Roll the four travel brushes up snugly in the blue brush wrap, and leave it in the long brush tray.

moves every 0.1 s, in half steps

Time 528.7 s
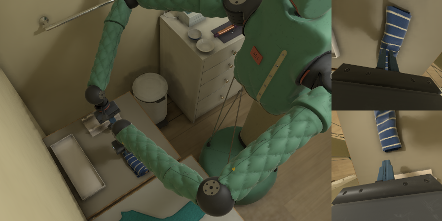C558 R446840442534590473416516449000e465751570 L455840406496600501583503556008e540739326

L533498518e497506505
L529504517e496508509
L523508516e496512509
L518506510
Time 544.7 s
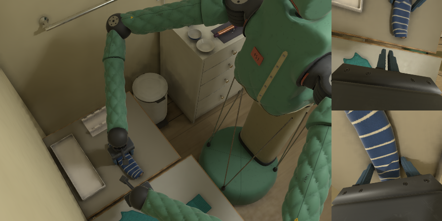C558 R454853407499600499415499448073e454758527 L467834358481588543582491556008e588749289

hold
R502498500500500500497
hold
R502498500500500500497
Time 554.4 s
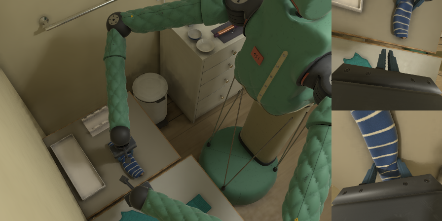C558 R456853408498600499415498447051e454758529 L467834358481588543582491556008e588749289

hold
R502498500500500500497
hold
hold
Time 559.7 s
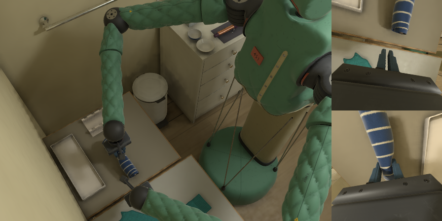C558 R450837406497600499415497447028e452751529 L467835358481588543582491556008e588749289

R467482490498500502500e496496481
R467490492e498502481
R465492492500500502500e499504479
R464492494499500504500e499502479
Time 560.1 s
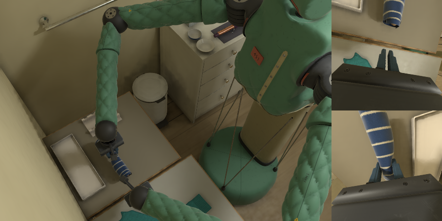C558 R443835404497600498415496447028e452749527 L467834358481588543582491556008e588749289

R462494495e498502481
R464494498498500502500e498502483
R463492500
R461492501499500504500
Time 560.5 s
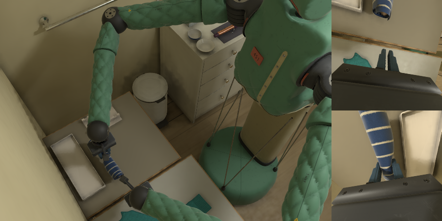C558 R434835403495600497415495447028e451748527 L467835358481588543582491556008e588749289

R459494501
R459494501498500502500
R461494501498500502500
R461496501
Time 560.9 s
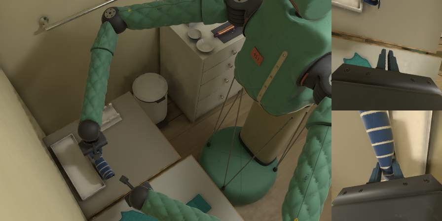C558 R425834404494600496415493447028e451748526 L467835358481588543582491556008e588749289

R459496501499502504500
R463496502
R461496499
R460496497498498502500
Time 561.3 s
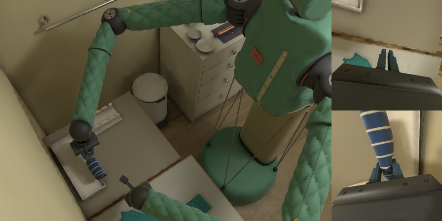C558 R415834404493600496415492448028e451748524 L467835358481588543582491556008e588749289

R460498495497500503500e497504467
R456500494e499504461
R453498491499500504500e498508454
R457502490e500512455
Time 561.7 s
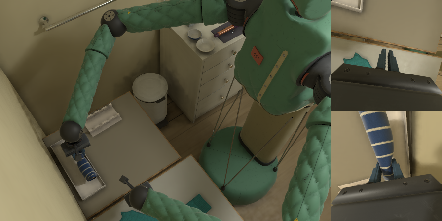C558 R407835403491599495415490448028e451747521 L467834358481588543582491556008e588749289

R463502492e500514457
R471502493497500503500e500512463
R477504495
R484510496
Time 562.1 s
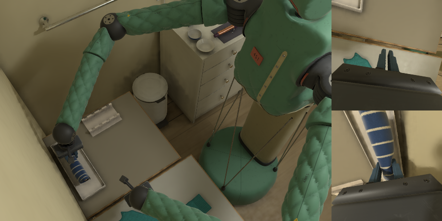C558 R398837401489599494416488448028e450748517 L466834358481588543582491556008e588749289

R493514496
R497514497
R500510500
hold
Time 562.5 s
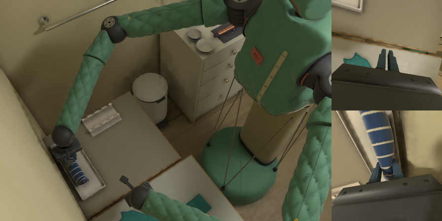C558 R396841400489599494416488448028e451750515 L467835358481588543582491556008e588749289

R502496500
hold
hold
hold
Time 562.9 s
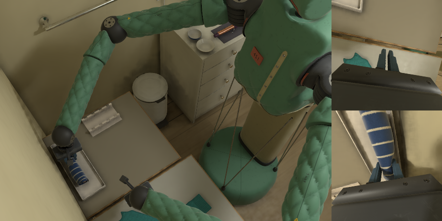C558 R396841400489599493416487448028e451750515 L467834358481588543582491556008e588749289

hold
hold
R502494500
hold
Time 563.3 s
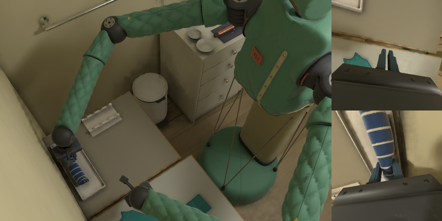C558 R396841400489599494416487448028e451750515 L467835358481588543582491556008e588749289

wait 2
R502498500
R502502500
R502504500
R504504501502500498500
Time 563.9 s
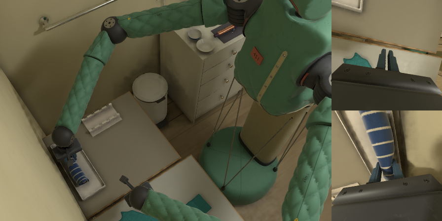C558 R396842400489599493416487448028e451751515 L467835358481588543582491556008e588749289

R503506503503500497500
R506506501503500497500
R508506502503500497500
R507506504503500497500
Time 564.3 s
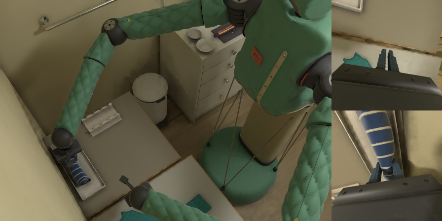C558 R397844400492600496415491447028e451752513 L467835358481588543582491556008e588749289

R509506506503500495500
R509506506503500495500
R509504504503500495500
R509504504503500495500
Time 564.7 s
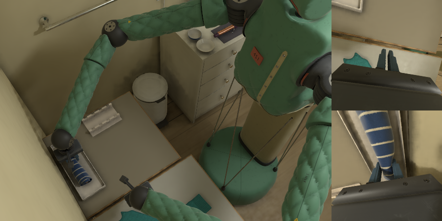C558 R398846401496600498415496447028e451753512 L467834358481588543582491556008e588749289

R509504504503500495500
R509504504503500497500
R509502504503500497500
R509500504503500497500
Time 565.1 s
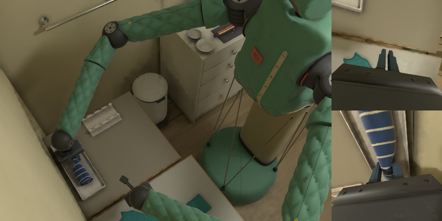C558 R400847402499600500415500447028e452754511 L467835358481588543582491556008e588749289

R507500504501500496500
R507502504501500496500
R507502504503500497500
hold
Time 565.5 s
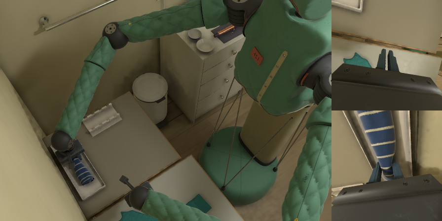C558 R401848403502600502415503447028e452755510 L467834358481588543582491556008e588749289

R504498501
hold
hold
R504498501
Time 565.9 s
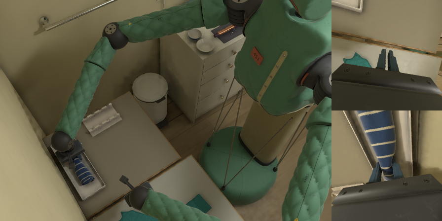C558 R401848403502600502415503447028e452755510 L467834358481588543582491556008e588749289

R506498501
R505498503
R505498503500500500504
hold
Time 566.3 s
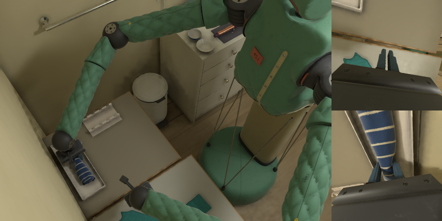C558 R401848403502600502415503447030e452755511 L467835358481588543582491556008e588749289

R506498501
R506496501
R505496503500500500504
hold
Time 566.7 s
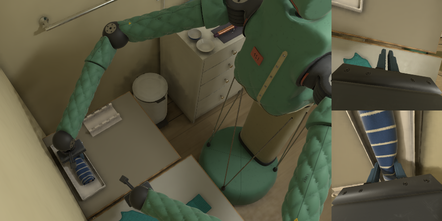C558 R402849404503600502415503447036e452755512 L467835358481588543582491556008e588749289

R503494503500500500504
hold
hold
hold
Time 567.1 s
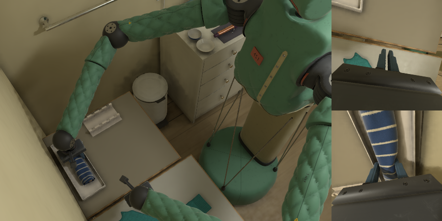C558 R402848404503600502415503447040e452755512 L467834358481588543582491556008e588749289

R502496500500500500505
hold
R500494498500500500505
R498492498
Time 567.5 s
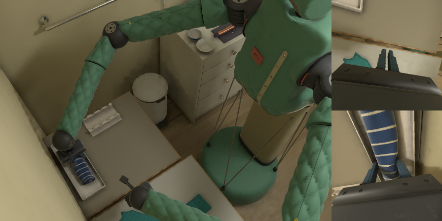C558 R402848404503600502415504447050e452755512 L467834358481588543582491556008e588749289

R498490498500500502504
R500488500
R500486500
R500482500497500503500e498496481
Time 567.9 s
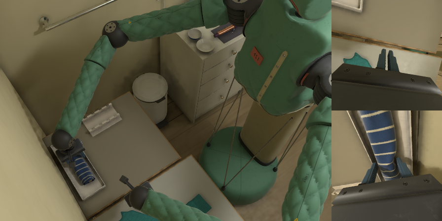C558 R401846403502600502415502447054e452754512 L467834358481588543582491556008e588749289

R502478500497500505500
R502470500
R504468501500500502500
R504466501
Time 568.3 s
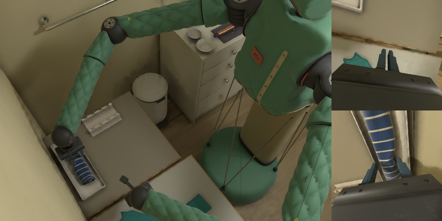C558 R401841404499600500415499447054e451751514 L467834358481588543582491556008e588749289

R506470501
R504476501
R504482501
hold
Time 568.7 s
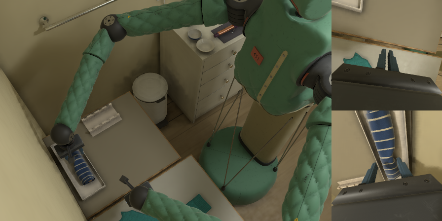C558 R402836404499600500415499447054e451749516 L467834358481588543582491556008e588749289

R504494501
hold
hold
R494496507500500500515
R487496513
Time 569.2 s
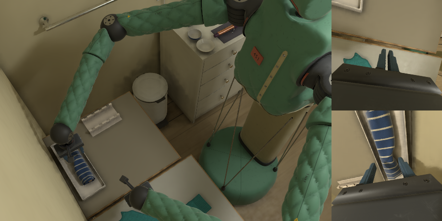C558 R401836405499600500415500447069e451749516 L467835358481588543582491556008e588749289

R479498522500500502500
R473502527
R473504527
R476506523498500502500e501508486
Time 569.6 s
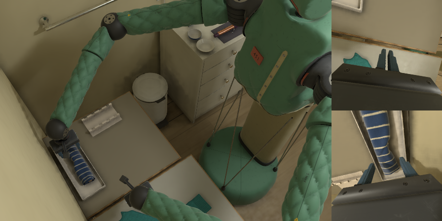C558 R396837409499600500415499447069e451749518 L467834359481588543582491556008e588749289

R479512522e502508484
R479516522
R484516517
R491510510
